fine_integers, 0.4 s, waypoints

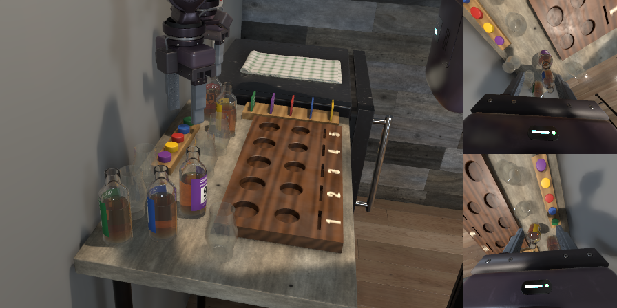R 604 -114 1056, 0 0 -100, 97 -23 0, 66. L 566 154 1071, -1 0 -100, -77 64 0, 64. Base. Camera 351 894 1414, 15 -86 -49, -98 -19 4
60412,-11418,105637,24665,19455,-36,6644,56606,15432,107100,13391,-28354,-41,6383,0,0,0

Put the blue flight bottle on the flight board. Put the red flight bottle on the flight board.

61504,-11072,104135,21714,22696,104,6644,58624,14162,105081,6878,-30672,65,6383,-4,2,0
